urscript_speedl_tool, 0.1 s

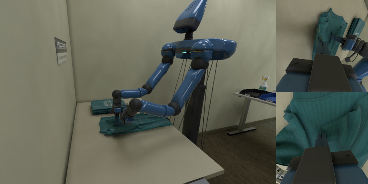R -151 537 1006, 1 98 -20, -31 19 93, 2. L -90 458 859, -37 78 51, -26 -61 75, 2. Base. Camera 571, 1 27 96, 100 -3 0

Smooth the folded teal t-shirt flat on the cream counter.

speedl(in_tool([-0.046, -0.074, -0.003, 0.31, -0.04, 0.43]), a=5) # right
rq_move(252) # right
speedl(in_tool([0.000, 0.000, 0.000, 0.00, 0.00, 0.00]), a=5) # left
rq_move(255) # left
set_base([0.000, 0.000, 0.00])
